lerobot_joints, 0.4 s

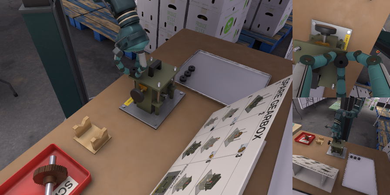R joints 76 1 106 9 -68 167, 187 -358 164, 0 -1 -100, -45 89 -1, 25, tips 0 -21 152, 18 10 151, -18 10 151. Torso joints 817. Base. Camera 120 -893 571, 14 69 -70, 98 -19 1
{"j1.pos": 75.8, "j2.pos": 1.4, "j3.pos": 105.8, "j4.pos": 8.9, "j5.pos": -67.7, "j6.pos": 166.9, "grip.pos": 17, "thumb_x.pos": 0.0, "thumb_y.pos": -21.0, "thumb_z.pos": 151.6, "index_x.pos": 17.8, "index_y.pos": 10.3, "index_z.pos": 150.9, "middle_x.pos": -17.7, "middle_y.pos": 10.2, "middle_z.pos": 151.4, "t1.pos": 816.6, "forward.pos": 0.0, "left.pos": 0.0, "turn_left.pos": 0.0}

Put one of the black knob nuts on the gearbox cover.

{"j1.pos": 75.8, "j2.pos": 1.4, "j3.pos": 105.4, "j4.pos": 8.8, "j5.pos": -67.5, "j6.pos": 166.8, "grip.pos": 21, "thumb_x.pos": 0.0, "thumb_y.pos": -23.7, "thumb_z.pos": 151.7, "index_x.pos": 21.1, "index_y.pos": 12.1, "index_z.pos": 151.2, "middle_x.pos": -19.6, "middle_y.pos": 11.7, "middle_z.pos": 151.6, "t1.pos": 816.5, "forward.pos": 0.0, "left.pos": 0.0, "turn_left.pos": 0.0}
